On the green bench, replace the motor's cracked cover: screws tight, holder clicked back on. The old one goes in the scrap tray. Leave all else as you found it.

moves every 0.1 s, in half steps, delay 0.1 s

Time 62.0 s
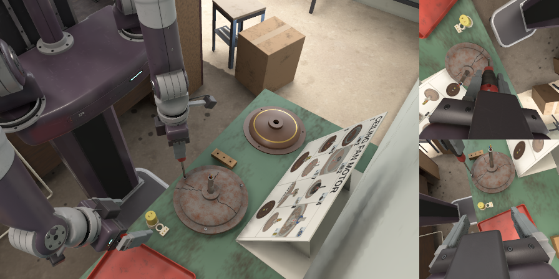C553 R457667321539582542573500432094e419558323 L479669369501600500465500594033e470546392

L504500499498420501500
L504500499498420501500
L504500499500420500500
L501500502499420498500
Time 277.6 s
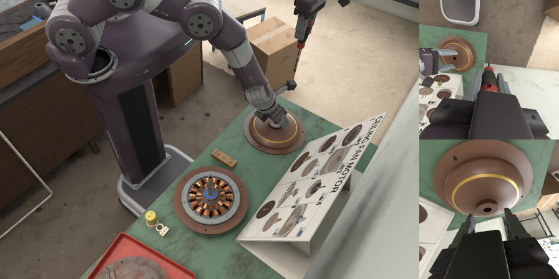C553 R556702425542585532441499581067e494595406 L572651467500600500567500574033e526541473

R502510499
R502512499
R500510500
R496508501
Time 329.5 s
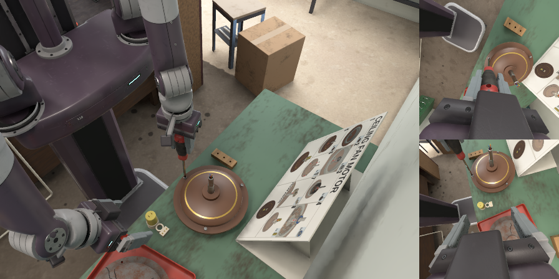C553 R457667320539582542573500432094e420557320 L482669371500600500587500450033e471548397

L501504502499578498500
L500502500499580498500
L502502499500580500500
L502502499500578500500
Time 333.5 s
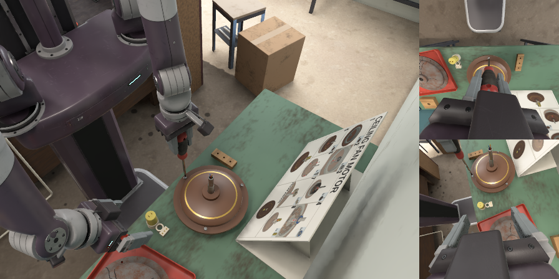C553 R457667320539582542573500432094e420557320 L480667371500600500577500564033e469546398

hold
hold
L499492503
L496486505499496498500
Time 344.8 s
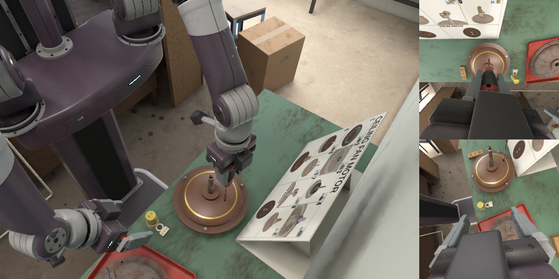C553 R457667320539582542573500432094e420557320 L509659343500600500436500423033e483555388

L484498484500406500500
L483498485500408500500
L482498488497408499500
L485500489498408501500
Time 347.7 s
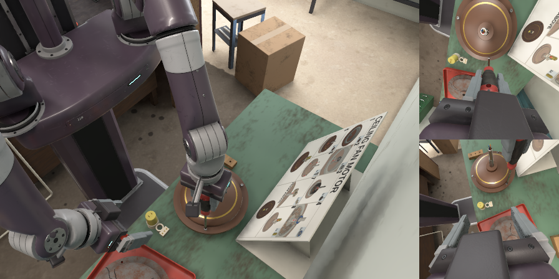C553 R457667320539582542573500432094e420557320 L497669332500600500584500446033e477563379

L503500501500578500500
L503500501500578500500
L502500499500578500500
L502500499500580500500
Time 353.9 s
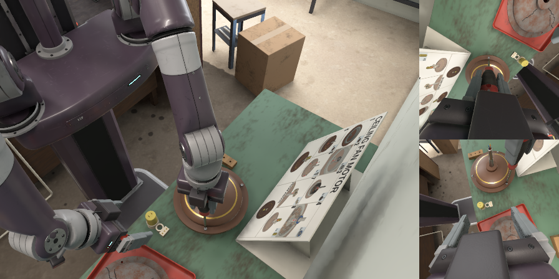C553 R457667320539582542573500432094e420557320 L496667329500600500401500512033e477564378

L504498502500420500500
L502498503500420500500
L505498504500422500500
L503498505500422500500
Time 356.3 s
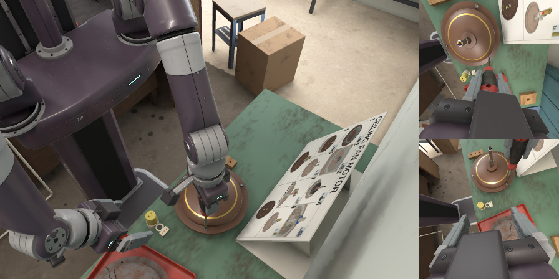C553 R457667320539582542573500432094e420557320 L497669331500600500534500406033e478565378

L500500500498580501500
L498500497500580500500
L496500498500580500500
L496500498500580500500
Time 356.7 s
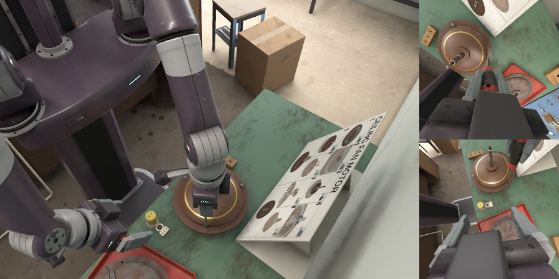C553 R457667320539582542573500432094e420557320 L497669330500600500477500403033e477565378

L498500501498580501500
L497500502498580501500
L496500501500580500500
L497500502500580500500
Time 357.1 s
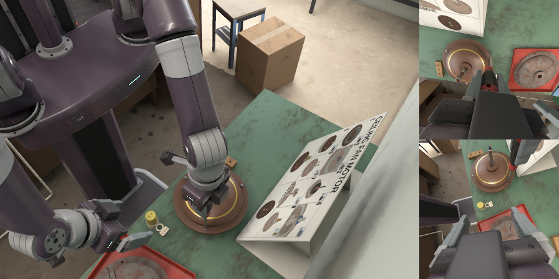C553 R457667320539582542573500432094e420557320 L497669329500600499427500432033e477565378

L495500503500580500500
L495500503500578500500
L494500502502578499500
L494500502502580499500
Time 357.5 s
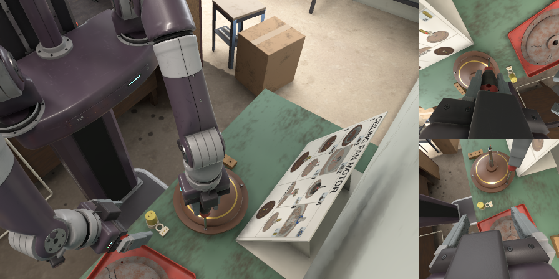C553 R457667320539582542573500432094e420557320 L496669329500600499401500484033e477565378

L496500505500580500500
L495500506500580500500
L495498506500578500500
L493498505502578499500
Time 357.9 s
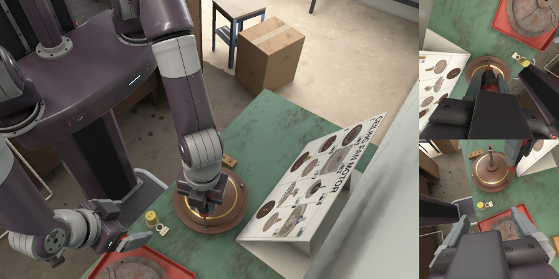C553 R457667320539582542573500432094e420557320 L495669329500600499409501542033e476564378

L498498504503580501500
L499498506501580502500
L496498508500578500500
L495500511499580498500
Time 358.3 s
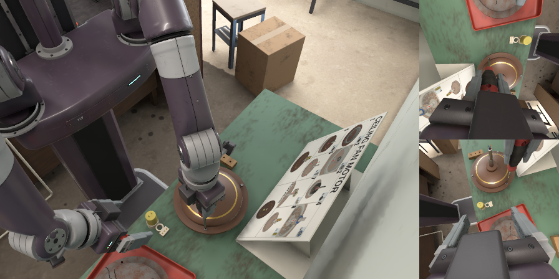C553 R457667320539582542573500432094e420557320 L495669330500600500448500585033e476564378

L498500508500580500500
L502500506501578502500
L500500507502578499500
L503500508500580500500
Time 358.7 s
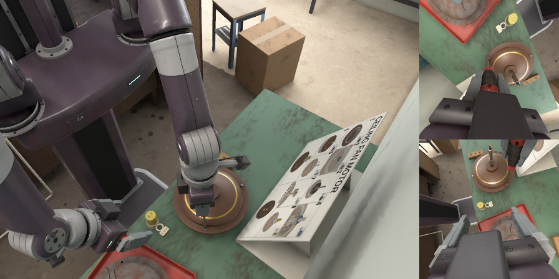C553 R457667320539582542573500432094e420557320 L494669331500600500504500600033e476564378

L503498508500580500500
L505498507500578500500
L503498508499576498500
L502498506499564498500
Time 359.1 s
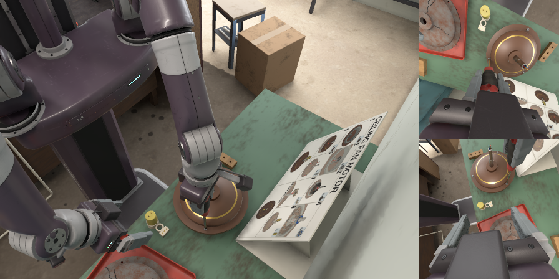C553 R457667320539582542573500432094e420557320 L495669332499600500558501581033e476563379

L499498503501546497500
L502496503500524500500
L501494502500508500500
L500490500
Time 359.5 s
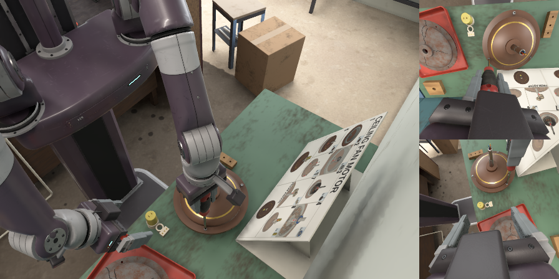C553 R457667320539582542573500432094e420557320 L495669332499600500579500561033e476563379

L498488501
L499492503
hold
hold
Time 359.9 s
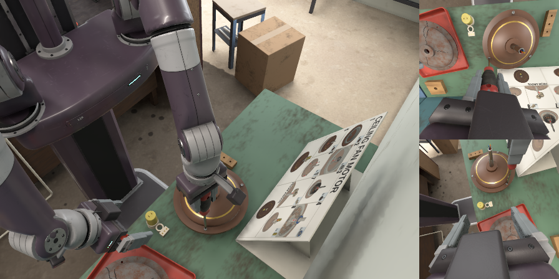C553 R457667320539582542573500432094e420557320 L495667332500600500579500561033e476563379

L499498503
L499498503500498500500
L499498503500484500500
L498498501500466500500
L496498505497446499500
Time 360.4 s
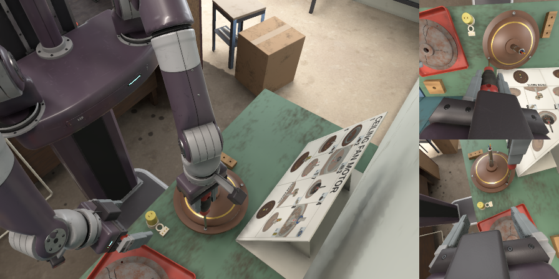C553 R457667320539582542573500432094e420557320 L495667332500600500574500568033e476563379

L494498502499430498500
L496496501500422500500
L497498499500420500500
L498498497500420500500
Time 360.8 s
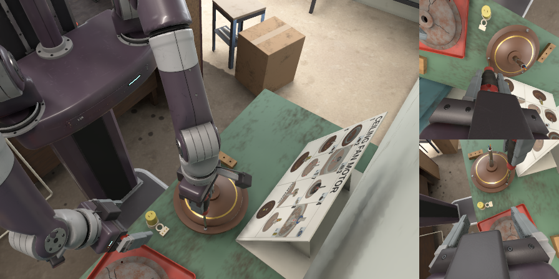C553 R457667320539582542573500432094e420557320 L494667331500600500531500595033e476563379

L498498497500422500500
L502498499498422501500
L502498499498422501500
L501498497500420500500
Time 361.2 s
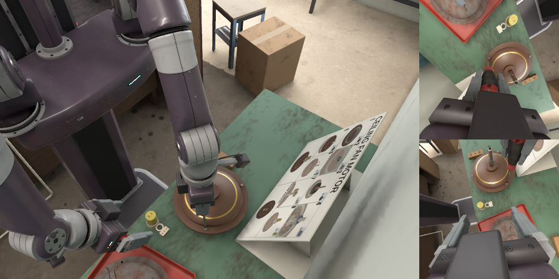C553 R457667320539582542573500432094e420557320 L494668330500600500473500596033e476563379

L500498500500420500500
L500498500500422500500
L503496501500422500500
L503496501500420500500
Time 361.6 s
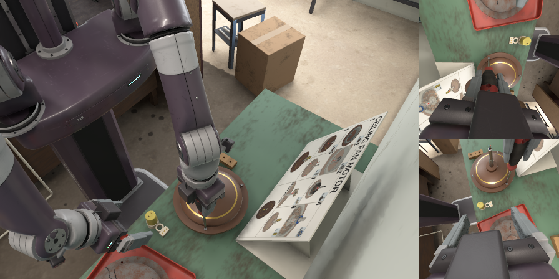C553 R457667320539582542573500432094e420557320 L494667329500600500424500565033e476564378

L504498499500420500500
L504498499500420500500
L505496504498422501500
L505496504498422501500
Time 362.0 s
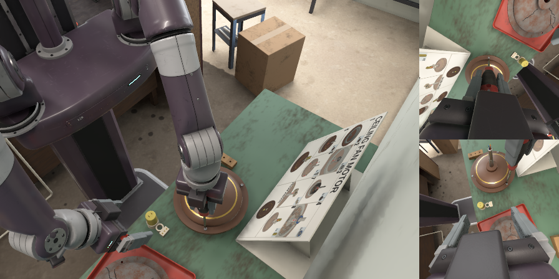C553 R457667320539582542573500432094e420557320 L495667329500600500401500511033e476564378

L504498502500420500500
L504498502500420500500
L505498504500420500500
L503498505500422500500
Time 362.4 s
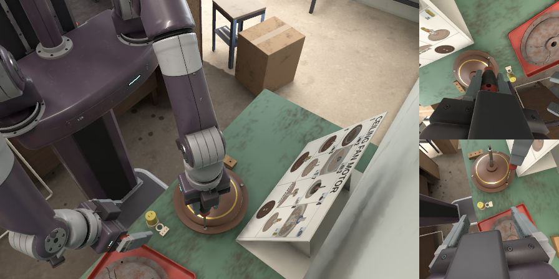C553 R457667320539582542573500432094e420557320 L496667329500600500411500454033e477564378

L503496505500422500500
L503496505500420500500
L503498505500420500500
L502498506500422500500
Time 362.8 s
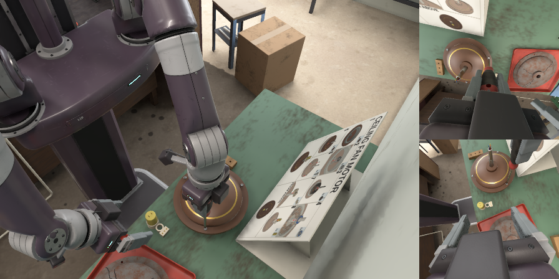C553 R457667320539582542573500432094e420557320 L497667329500600500452500413033e477564378

L501498512497422499500
L499498513497420499500
L500498507500420500500
L500498507501420502500
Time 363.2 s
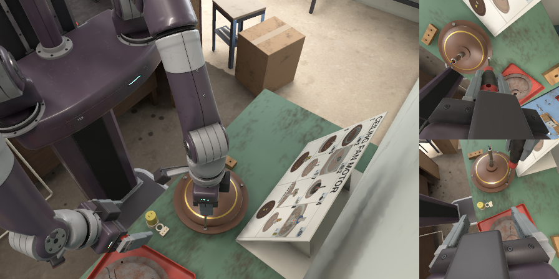C553 R457667320539582542573500432094e420557320 L498667331500600499508499400033e477564379

L497498507500424500500
L498498504500438500500
L498498504500454500500
L499500503500476500500
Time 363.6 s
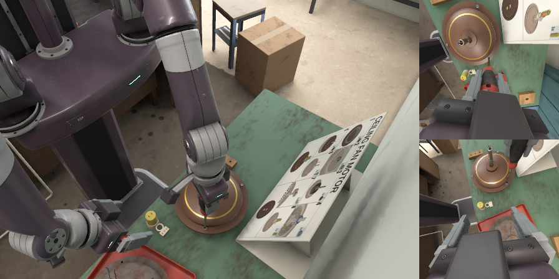C553 R457667320539582542573500432094e420557320 L497667331500600500555500417033e477563379

L499504503500492500500
L499506503
L499504503500502500500
L499502506497516499500
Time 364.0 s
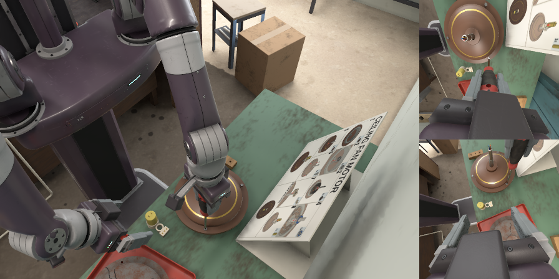C553 R457667320539582542573500432094e420557320 L497668331500600500561500421033e478564379

L501500504497534499500
L500500500500556500500
L501500497500572500500
L499500498500578500500
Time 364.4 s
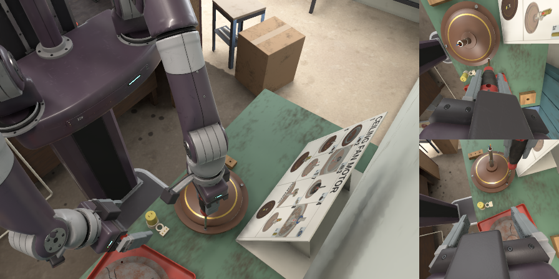C553 R457667320539582542573500432094e420557320 L498669331500600500534500406033e477564379

L499500498500578500500
L497500499500578500500
L497500499500580500500
L499500498501580502500
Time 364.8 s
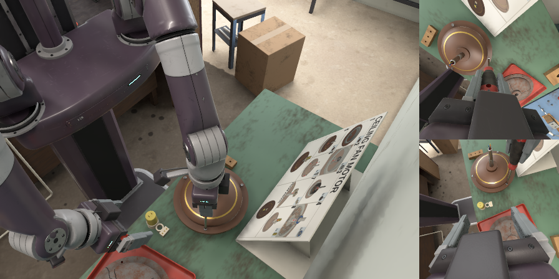C553 R457667320539582542573500432094e420557320 L497669330501600500477500403033e477565378

L497500499501580502500
L496500501500578500500
L496500501500578500500
L497500499501580502500
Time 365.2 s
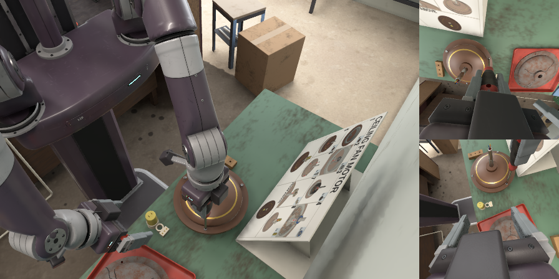C553 R457667320539582542573500432094e420557320 L497669329501600500427500432033e477565378

L497498499501580502500
L495498503500578500500
L495498503500578500500
L495498503500580500500
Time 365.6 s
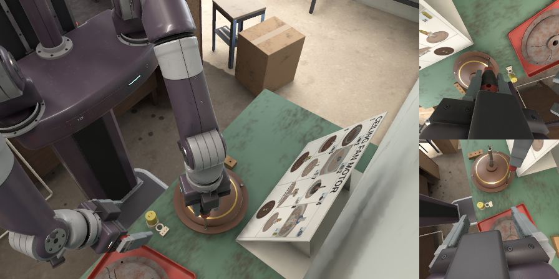C553 R457667320539582542573500432094e420557320 L496669329500600500401500484033e477565378

L496498505500580500500
L496498505500578500500
L493498505502578499500
L496498505502580499500
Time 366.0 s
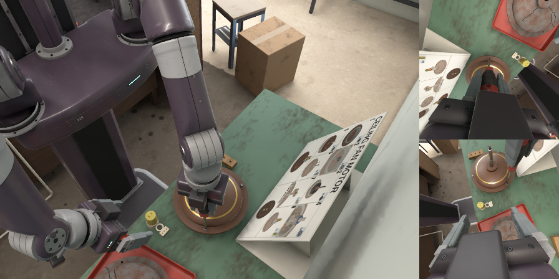C553 R457667320539582542573500432094e420557320 L495669329500600500409500542033e476565378

L498496508500580500500
L498496508500578500500
L497496507502578499500
L500498507502580499500
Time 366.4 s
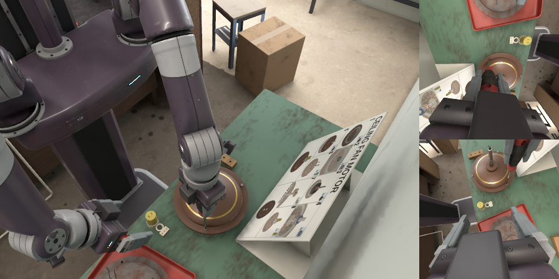C553 R457667320539582542573500432094e420557320 L495669330499600500447500585033e476564378

L497498509501580497500
L498498508501580497500
L500498507502580499500
L503498508500578500500
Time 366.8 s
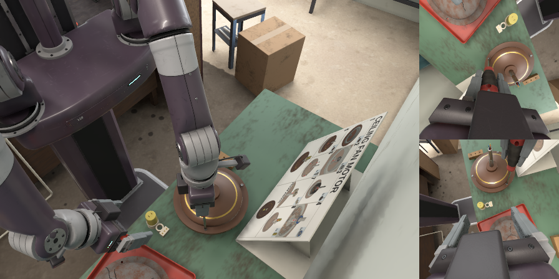C553 R457667320539582542573500432094e420557320 L494669331500600500504500600033e476564378

L503498508500578500500
L503498505502578499500
L502498506501576497500
L502498506499564498500
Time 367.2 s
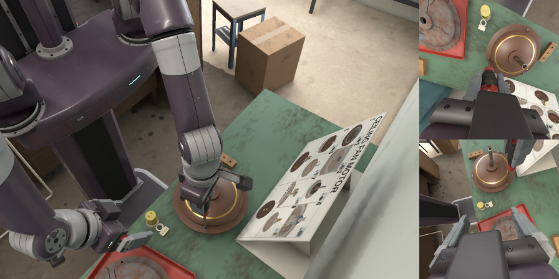C553 R457667320539582542573500432094e420557320 L495669331499600501558500581033e476564379

L502498506499546498500
L502494503500524500500
L502490503
L502488503
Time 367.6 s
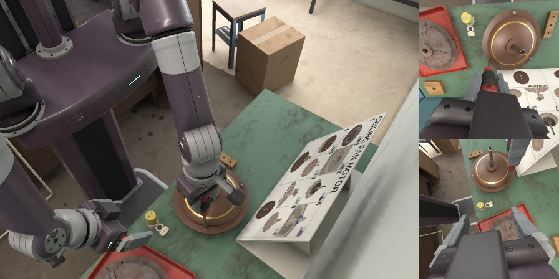C553 R457667320539582542573500432094e420557320 L495668332500600500579500561033e476563379

L499488503
hold
hold
hold
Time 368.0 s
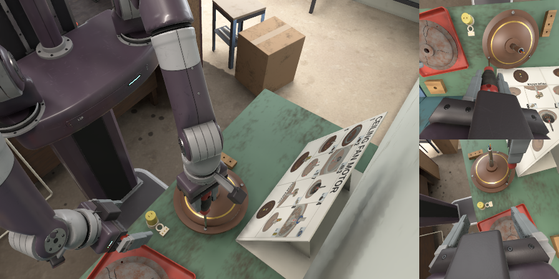C553 R457667320539582542573500432094e420557320 L495667332500600500579500562033e476562380

L498498501500484500500
L497498502500466500500
L497498502500446500500
L497500499500430500500
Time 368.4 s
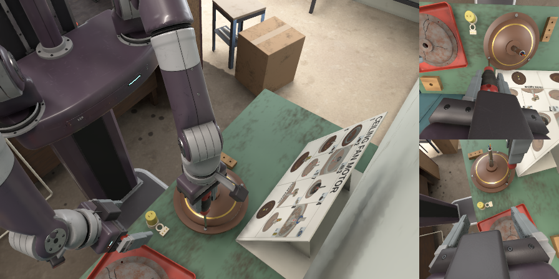C553 R457667320539582542573500432094e420557320 L495667332500600500567500574033e476562379

L497500499500422500500
L494498499499422498500
L496496498499422498500
L500496500498420501500
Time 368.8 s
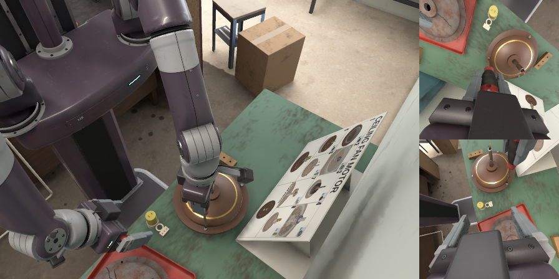C553 R457667320539582542573500432094e420557320 L494667331501600500517500599033e475563379

L501498502498420501500
L500498500500422500500
L499498498500422500500
L501496497500420500500
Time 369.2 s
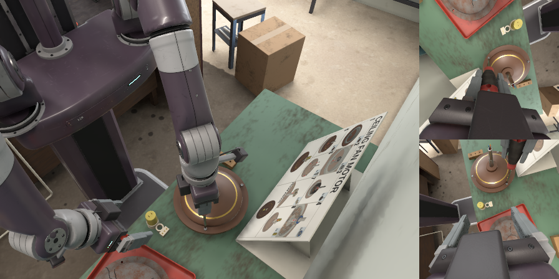C553 R457667320539582542573500432094e420557320 L494667330500600500459500591033e476563379

L502496499500420500500
L502498499500422500500
L504498499500422500500
L507498503498420501500
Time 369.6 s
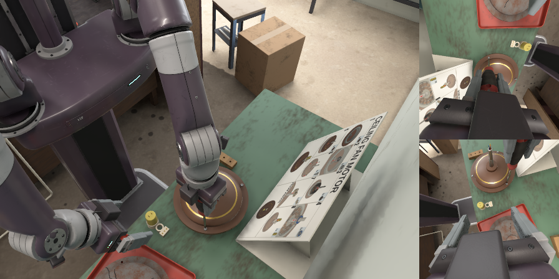C553 R457667320539582542573500432094e420557320 L495667329500600500415500553033e476564378

L507498503498420501500
L504498502500420500500
L504496502500422500500
L503496501500422500500
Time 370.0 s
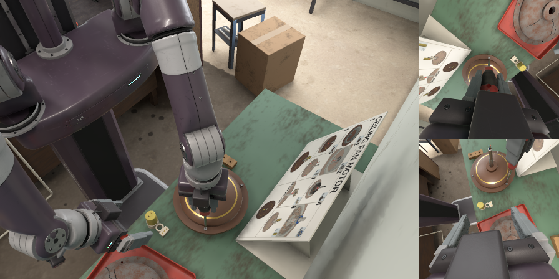C553 R457667320539582542573500432094e420557320 L496667329500600500400500497033e477564378

L502498503500420500500
L503498505500420500500
L506498508498422501500
L505496507498422501500
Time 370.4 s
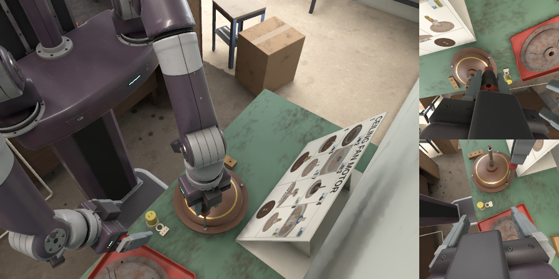C553 R457667320539582542573500432094e420557320 L497667329500600500419500442033e477564379

L503496505500420500500
L502498506500420500500
L500498507500420500500
L500498507500422500500
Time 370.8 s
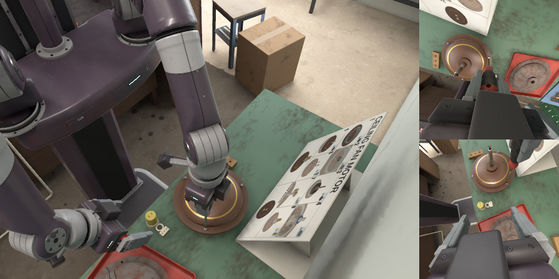C553 R457667320539582542573500432094e420557320 L497667330500600500465500406033e477564379

L500498507500422500500
L499498506500420500500
L499498506500420500500
L499498506500424500500
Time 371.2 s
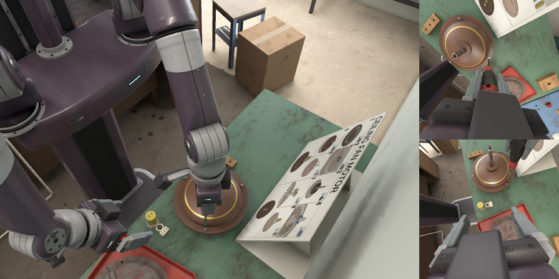C553 R457667320539582542573500432094e420557320 L498667331500600500523500403033e477563379

L499498506500438500500
L499498506500454500500
L496504505499476498500
L496508505499492498500
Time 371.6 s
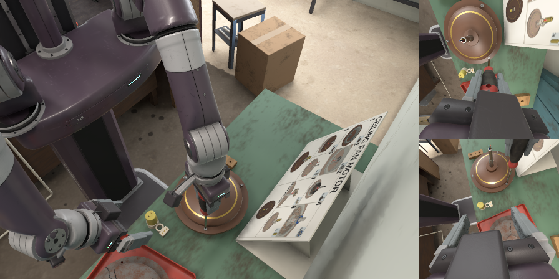C553 R457667320539582542573500432094e420557320 L497667331500600500560500420033e477563379

L496510505
L499508503500502500500
L502506503499516503500
L501504502499534503500
